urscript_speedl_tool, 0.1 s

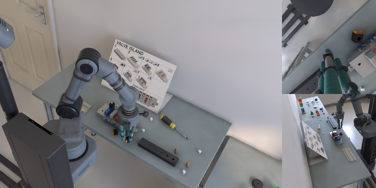R 15 1164 881, 1 100 0, -83 1 55, 24. Base. Camera 2087, 5 69 72, 100 -7 0

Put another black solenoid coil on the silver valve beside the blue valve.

speedl(in_tool([-0.045, 0.029, -0.074, -0.05, 0.05, -1.48]), a=5)
rq_move(219)
set_base([0.000, 0.000, 0.00])
